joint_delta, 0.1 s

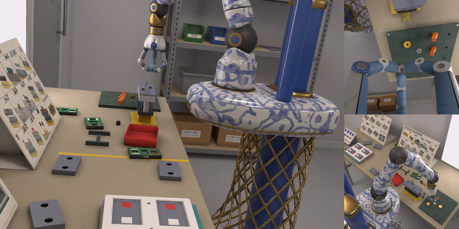R joints 44 18 0 126 0 35 -2, 317 -250 141, 1 -1 -100, 74 -67 1, 14, tips 0 -15 132, 13 7 133, -13 7 133. Torso joints 577. Base. Camera 570 1261 426, -22 -93 -29, -97 20 12

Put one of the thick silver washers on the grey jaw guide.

R434473513534496499577486t500503498i495498497m505498497 B500500500
